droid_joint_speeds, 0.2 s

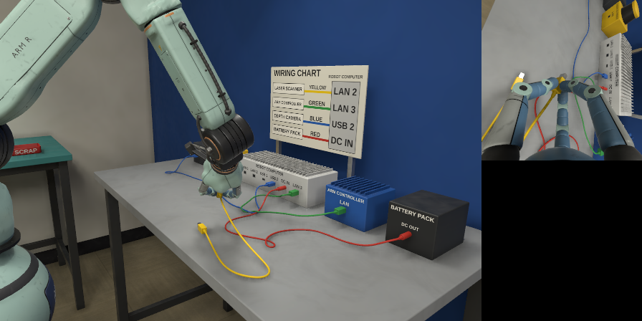R joints 25 28 117 72 57 -77, 462 -13 99, 34 68 -65, 94 -22 27, 6, tips 0 -15 146, 4 2 144, -11 8 146. Torso joints 280. Base. Camera 18 -729 381, 56 79 -24, 82 -58 0

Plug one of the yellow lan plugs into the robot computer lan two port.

[-0.13, 0.01, 0.13, 0.66, 0.05, 0.52, 1.00, 0.000, 0.000, 0.000, 0.007, 0.006, 0.000, 0.000, -0.005, -0.004, 0.000, 0.000, 0.000, 0.00]
